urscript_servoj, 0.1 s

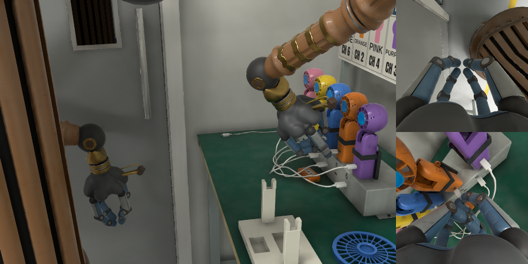R joints 22 91 -129 115 42 -82 -41, 651 -124 910, 55 -29 -78, -69 37 -62, 0, tips 0 35 114, 10 1 179, -1 -7 139, -11 1 179. L joints -34 -54 11 127 5 -66 137, 205 281 671, 16 0 -99, 34 -94 6, 16, tips 0 18 179, 18 0 178, 0 -18 179, -17 0 178. Torso joints 423. Base. Camera -193 -755 1386, 52 76 -38, 81 -58 -4
servoj([0.3789, 1.5803, -2.2478, 2.0117, 0.7254, -1.4299, -0.7204]) # right
rq_move(255) # right
set_thumb([0.000, 0.035, 0.114]) # right
set_index([0.010, 0.001, 0.179]) # right
set_middle([-0.001, -0.007, 0.139]) # right
set_ring([-0.011, 0.001, 0.179]) # right
servoj([-0.6014, -0.9390, 0.1957, 2.2166, 0.0912, -1.1457, 2.3830]) # left
rq_move(234) # left
set_thumb([0.000, 0.018, 0.179]) # left
set_index([0.018, 0.000, 0.178]) # left
set_middle([0.000, -0.018, 0.179]) # left
set_ring([-0.017, 0.000, 0.178]) # left
set_torso([0.423])
set_base([0.000, 0.000, 0.0000])

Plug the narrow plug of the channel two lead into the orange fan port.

set_thumb([0.000, 0.034, 0.121]) # right
set_index([0.007, -0.005, 0.176]) # right
set_middle([0.000, -0.013, 0.130]) # right
set_ring([-0.004, -0.006, 0.177]) # right
set_thumb([0.000, 0.017, 0.178]) # left
set_index([0.018, 0.000, 0.179]) # left
set_ring([-0.018, 0.000, 0.178]) # left
set_base([0.000, 0.000, 0.0001])
